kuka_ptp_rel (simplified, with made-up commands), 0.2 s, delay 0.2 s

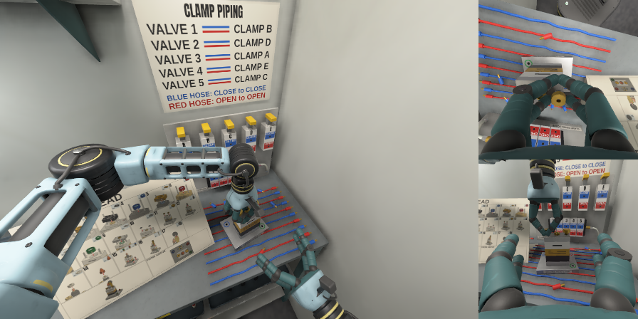R joints -38 37 -22 133 9 10 93, 357 -65 1011, 76 64 7, 64 -77 0, 112, tips 19 -66 131, 19 66 131, -19 66 131, -19 -66 131. L joints 90 27 -95 101 -91 85 -156, 442 54 1007, 0 0 -100, -65 76 0, 0, tips 19 6 131, 19 -5 131, -19 -18 130, -19 19 131. Torso joints 765. Base. Camera 137 13 1477, 77 12 -62, 16 -99 0

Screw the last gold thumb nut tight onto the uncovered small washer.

R: PTP_REL {A1 -0.08, A2 0.01, A3 0.02, A4 0.03, A5 -0.02, A6 0.04, A7 -0.02}
L: PTP_REL {A1 0.39, A2 -0.13, A3 0.36, A4 -0.10, A5 0.51, A6 0.55, A7 2.29}
L: GRIP(27.7)
L: SET_thumb({thumb_x 0.0, thumb_y 14.6, thumb_z 1.6})
L: SET_index({index_x 0.0, index_y -17.9, index_z 3.0})
L: SET_middle({middle_x 0.0, middle_y -9.8, middle_z 2.5})
L: SET_ring({ring_x 0.0, ring_y 10.9, ring_z 2.5})
